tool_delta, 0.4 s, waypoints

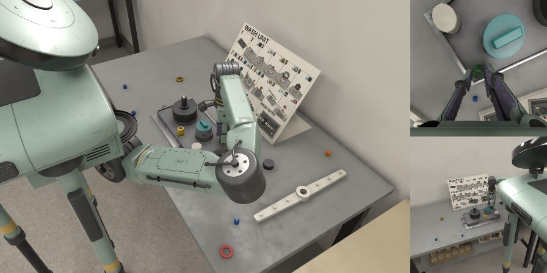R 59 761 802, 0 100 0, -3 0 100, 25. Base. Camera 824, 0 69 72, 100 0 0

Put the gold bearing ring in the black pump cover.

R500500497500500500511 B500500500
